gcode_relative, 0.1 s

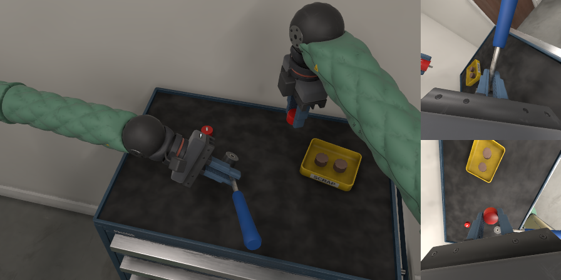R 759 -347 225, 1 0 -100, -82 -58 -1, 29. L 638 -257 114, 13 -90 -42, -48 31 -82, 10. Camera 177 -386 817, 59 23 -77, 36 -93 0

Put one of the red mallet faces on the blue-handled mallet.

T1 G91 G1 X-7.6 Y10.8 Z0.2 A-0.1 B0.2 C0.0 S0.0
T2 G91 G1 X-0.2 Y0.9 Z1.8 A-2.1 B-2.9 C-0.8 S0.3
